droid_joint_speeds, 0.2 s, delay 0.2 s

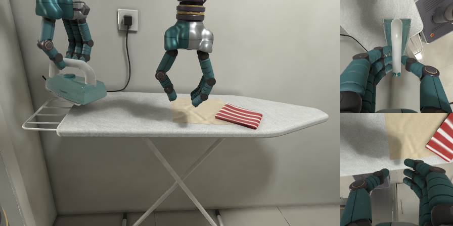R joints -64 82 -23 60 14 56 55, 530 490 999, 2 0 -100, 99 -13 2, 48, tips 0 -39 231, 37 37 235, 0 37 235, -37 37 235. L joints 84 4 6 134 -11 23 -11, 116 628 1063, 0 -1 -100, -55 -84 1, 23, tips 0 28 231, 37 -23 234, 0 -24 234, -37 -24 234. Torso joints 242. Camera 392 -201 1262, 12 89 -43, 99 -10 7

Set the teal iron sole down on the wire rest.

[0.00, 0.00, 0.00, 0.00, 0.00, 0.00, 0.00, 0.76, 0.000, 0.000, 0.000, 0.000, 0.000, 0.000, 0.000, 0.000, 0.000, 0.000, 0.000, 0.000, 0.12, 0.00, -0.01, 0.04, 0.05, -0.06, -0.87, 0.96, 0.000, 0.000, 0.000, 0.000, 0.000, 0.000, 0.000, 0.000, 0.000, 0.000, 0.000, 0.000, 0.000]
